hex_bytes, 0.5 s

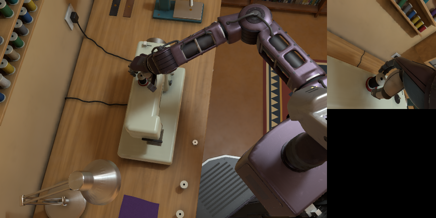R -124 941 454, 0 100 1, -87 0 48, 42, tips 12 12 105, 20 67 106, 6 66 105, -9 34 53, -18 33 48. Camera 1253, -5 94 33, 100 5 0

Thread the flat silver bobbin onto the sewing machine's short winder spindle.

7904DB75780080381D7B87FF80C8008007EF80080080080080180081380180080C
